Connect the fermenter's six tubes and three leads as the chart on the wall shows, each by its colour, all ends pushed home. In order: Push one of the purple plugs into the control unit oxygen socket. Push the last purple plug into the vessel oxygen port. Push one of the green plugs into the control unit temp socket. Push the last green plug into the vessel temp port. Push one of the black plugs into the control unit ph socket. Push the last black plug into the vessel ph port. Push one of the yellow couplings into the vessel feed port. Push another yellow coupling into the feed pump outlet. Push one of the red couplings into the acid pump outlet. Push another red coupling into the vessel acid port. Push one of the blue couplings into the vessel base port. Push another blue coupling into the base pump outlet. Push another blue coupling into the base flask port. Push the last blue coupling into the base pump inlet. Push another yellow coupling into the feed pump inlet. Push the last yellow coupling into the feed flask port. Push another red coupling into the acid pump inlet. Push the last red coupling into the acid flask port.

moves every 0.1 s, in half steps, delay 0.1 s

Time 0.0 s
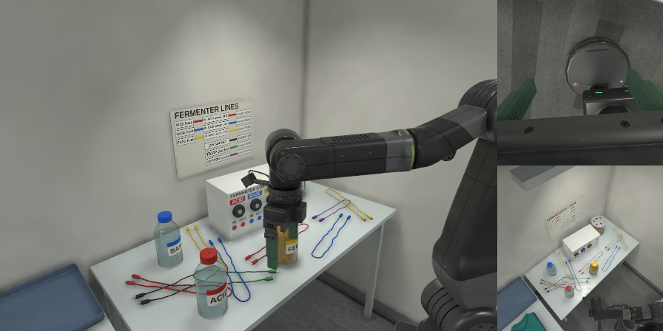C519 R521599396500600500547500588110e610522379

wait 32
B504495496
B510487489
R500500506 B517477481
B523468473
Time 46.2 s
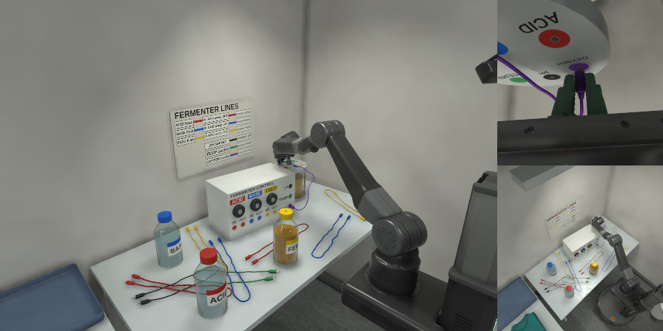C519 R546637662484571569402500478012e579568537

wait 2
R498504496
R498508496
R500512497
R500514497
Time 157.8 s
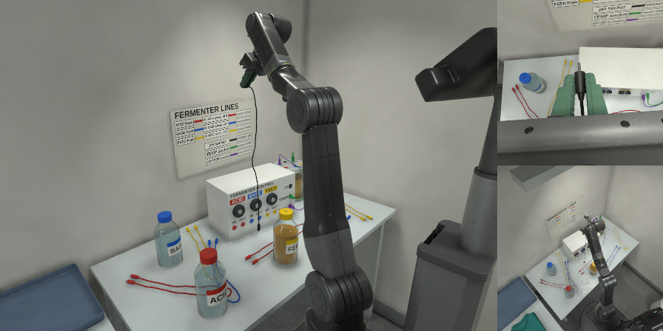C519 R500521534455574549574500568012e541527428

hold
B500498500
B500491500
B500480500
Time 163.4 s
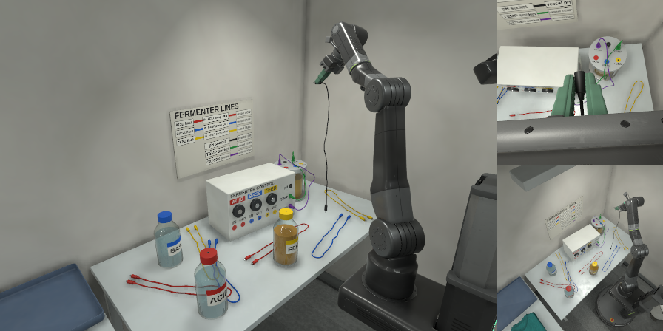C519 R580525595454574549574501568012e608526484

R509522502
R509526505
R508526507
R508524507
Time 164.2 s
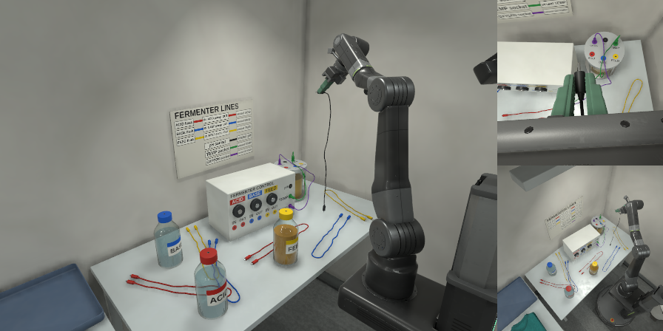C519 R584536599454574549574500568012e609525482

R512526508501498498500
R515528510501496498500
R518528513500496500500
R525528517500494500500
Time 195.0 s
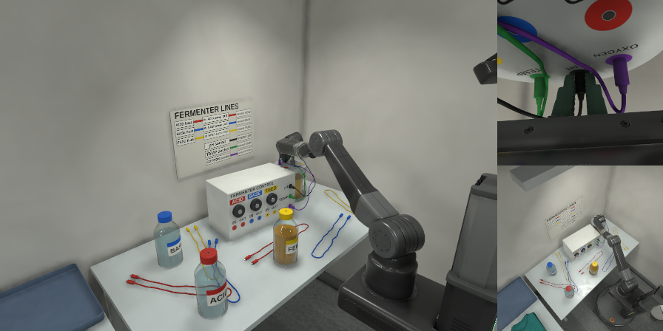C519 R555640672489569571401502483012e579579542

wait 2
R498508499
R498502499
R498496499
R497492497
hold
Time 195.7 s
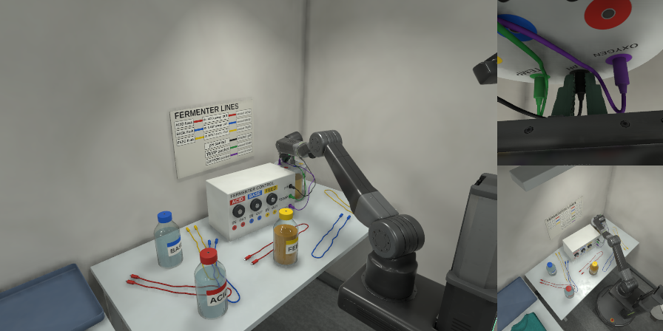C519 R555640672489570570401502483012e579579542

R497490497
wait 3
R497488497
R498486496
R498484496
hold
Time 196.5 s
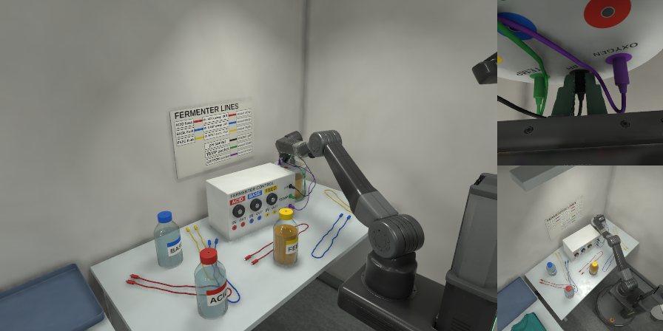C519 R555640672490571570401502483012e579579542

hold
hold
hold
hold
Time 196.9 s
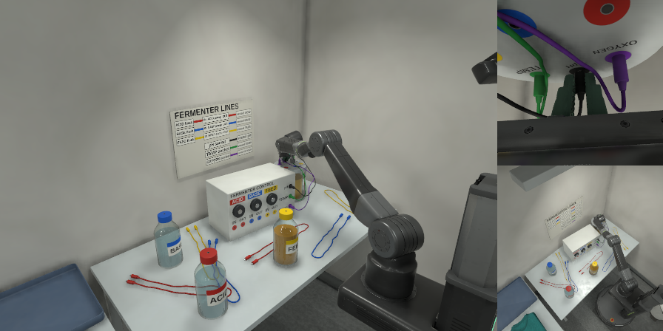C519 R554639672490571570401502483012e579578542

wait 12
R500496497
R500500497
R500504497
R498508499
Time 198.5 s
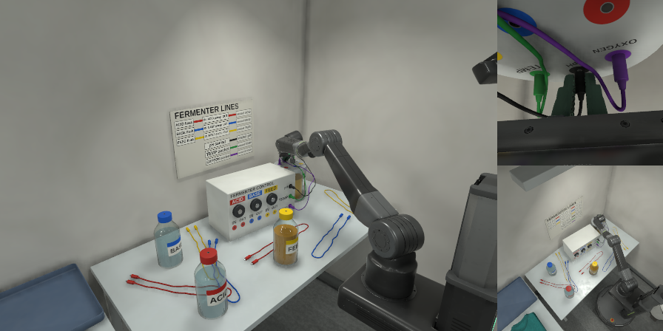C519 R554639672489570570401502483012e579578542

R500514497
R500518497
R500522497
R500524500
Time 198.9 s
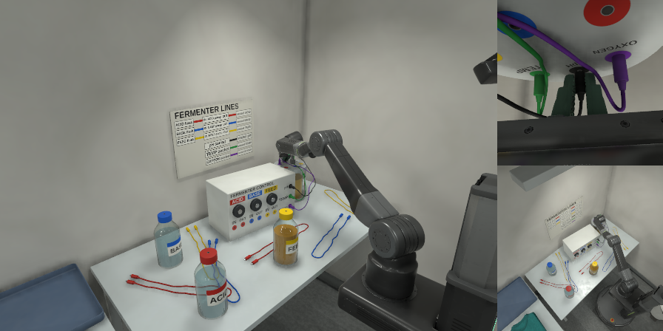C519 R554639672489569571401502483012e579579542

R500522500
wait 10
R501516498
R501512498
R501510498
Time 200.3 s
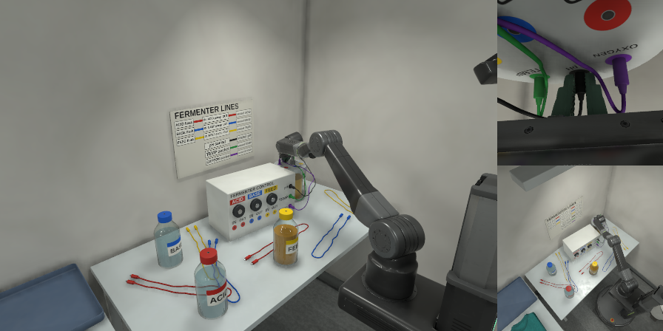C519 R554640672489569571401501483012e579579542

R500506497
hold
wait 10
R498502499
R498500499
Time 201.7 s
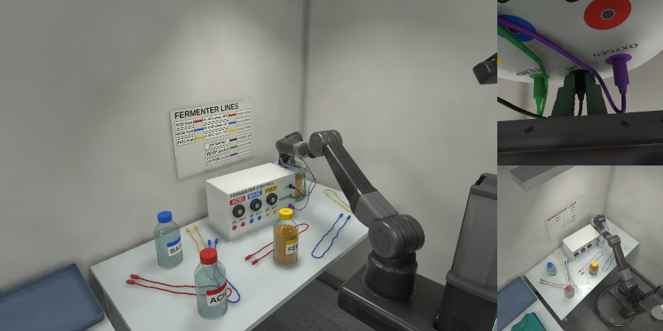C519 R554640672489570571401502483012e579579542

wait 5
R498496499
hold
R500494497
hold
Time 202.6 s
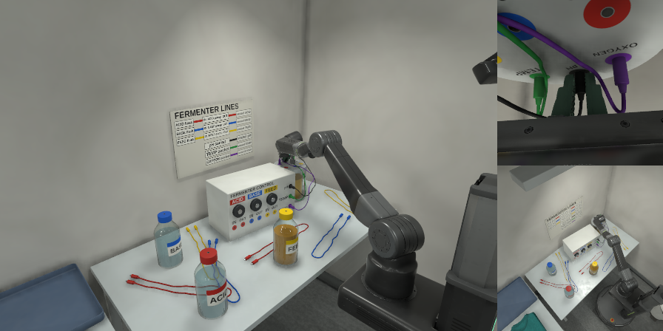C519 R554640672489571570401502483012e579579542

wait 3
R498498499502500501515
R498500499
hold
hold
R500504497
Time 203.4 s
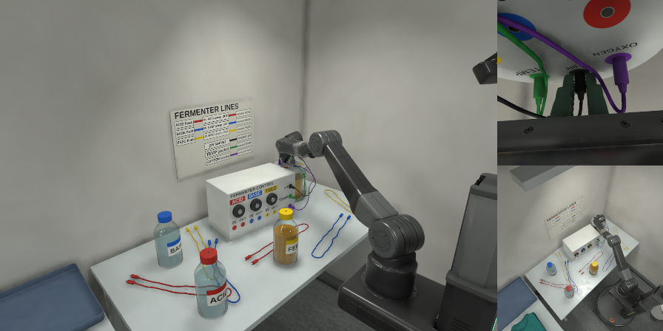C519 R554639672489570570401501483027e579579542

hold
hold
hold
hold
R500498497
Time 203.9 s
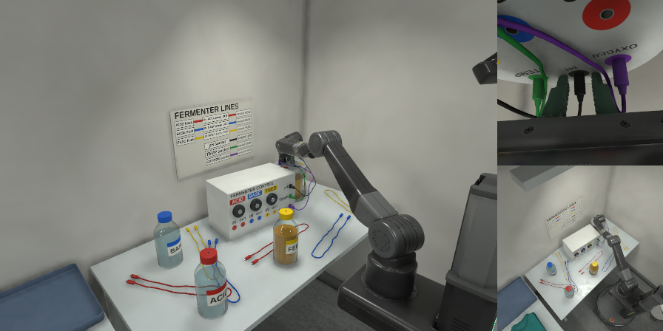C519 R554640672489570570401501483027e579579542

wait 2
R502494494
R504488490
R503476484
R504466480
R506460476
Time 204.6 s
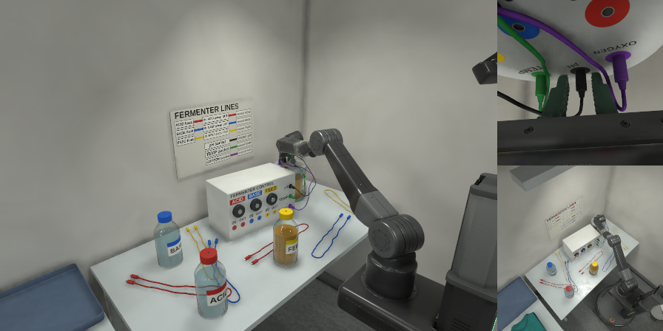C519 R555637670489570570401501483027e580575540

R506456476
R504456474
R503456473
R503454473
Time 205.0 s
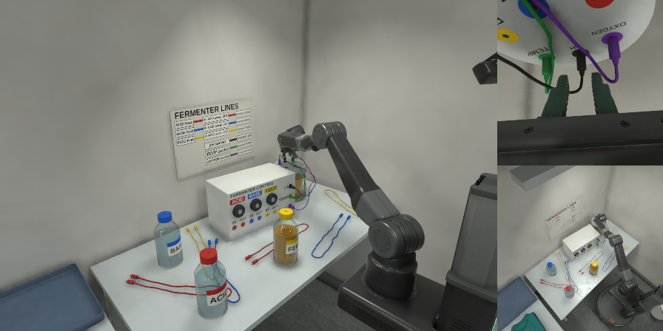C519 R556628665489570570401501483027e581566535

R503454473
R503458476
R503462479
R503474484
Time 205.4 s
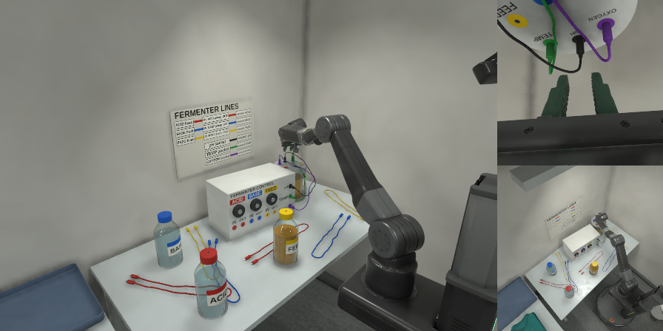C519 R557618660489570570401501483027e583560530

R502484491
hold
hold
hold
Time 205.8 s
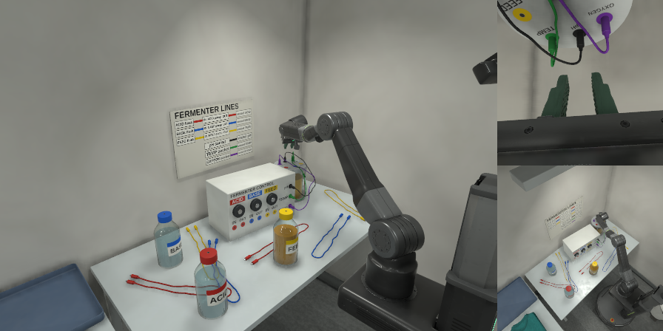C519 R557616659489570570401501483027e583559529

hold
R501498496
R502498494499504502500
R504498495498506506500
R505500497498508509500
R510502495496512510500
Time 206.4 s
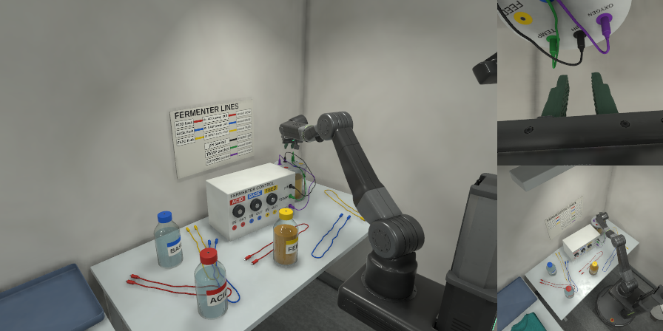C519 R558616659489571570401497488027e583558529

R509502492495516512500
R511502491495518514500
R514504491494520516500
R515506492493524517500
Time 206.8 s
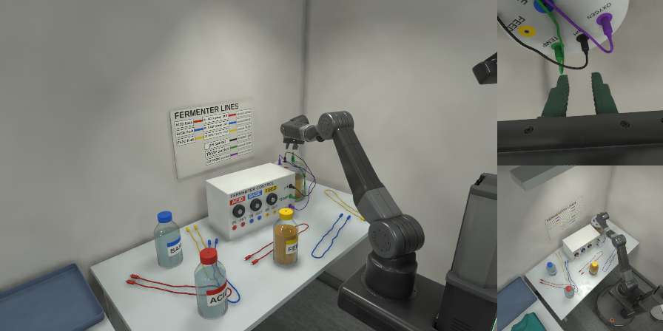C519 R560617658491573568401486501027e584558529

R516506490493526520500
R518506489491530522500
R519506487490532523500
R519506487490534526500
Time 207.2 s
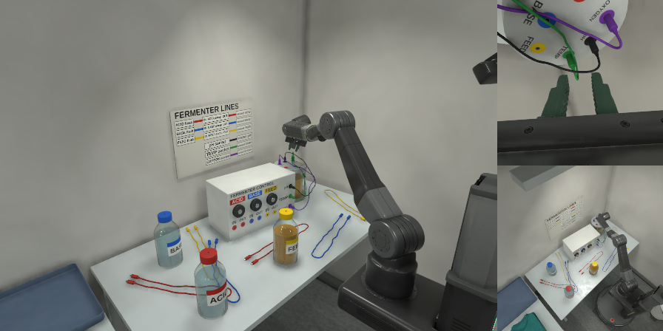C519 R564619656493576565408471525027e585557529

R522506487492538527500
R523508486490540526500
R525508484489542528500
R525508484489546530500
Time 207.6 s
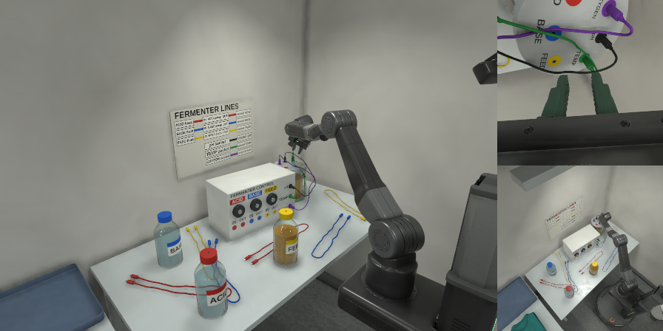C519 R569622653496579561428456553027e587557529

R526508483489548530500
R527510481489550530500
R528510480491554532500
R528508480491556532500
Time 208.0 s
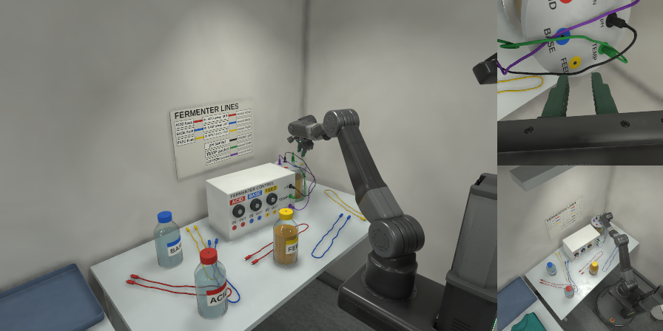C519 R575624650499583555466448578027e589556528

R530508478489558530500
R530510478489560530500
R528510477491562532500
R530510475491564532500
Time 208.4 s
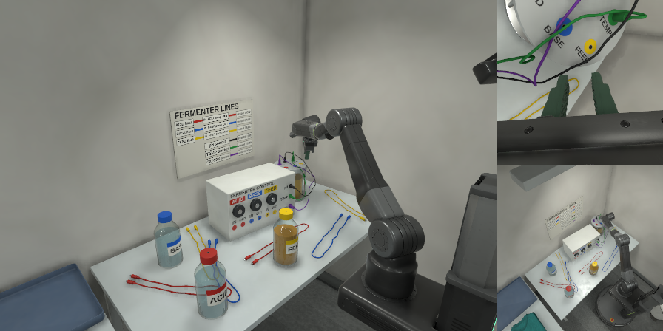C519 R582627646502588548518452586027e591555528

R531508474491566529500
R531508474491568529500
R529508473491570529500
R528508471492572527500
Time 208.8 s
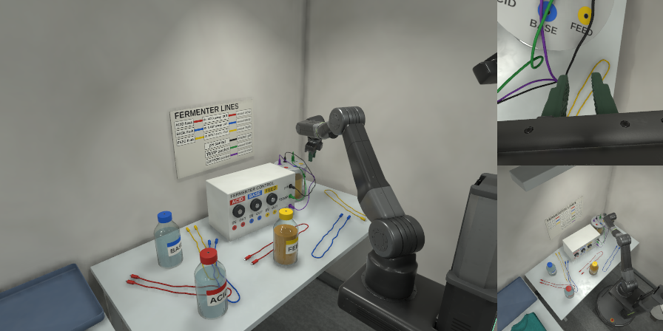C519 R589629641504592540568468566027e594553528

R528506471492572525500
R528506471492572525500
R528506471493574523500
R529506470493574520500
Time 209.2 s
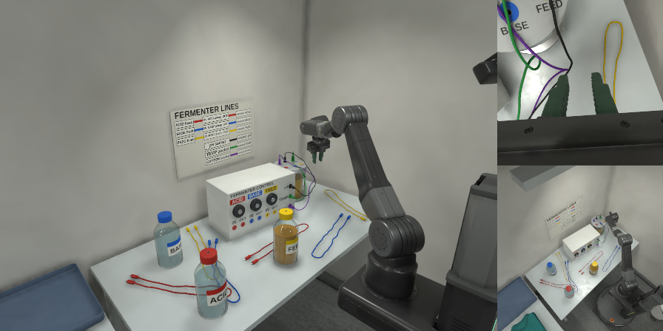C519 R595631635507595531597487519027e596552527

R528506468493574520500
R526506470494574519500
R526504470494574516500
R525504469494572513500
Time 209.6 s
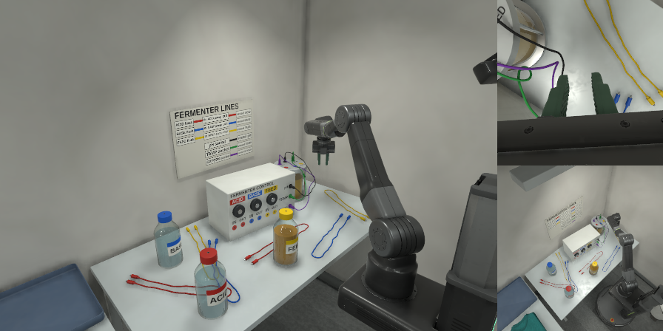C519 R601633629508597522593500463027e599551527

R523502467494572513500
R522502469495572512500
R524502470496572510500
R522502469495570509500
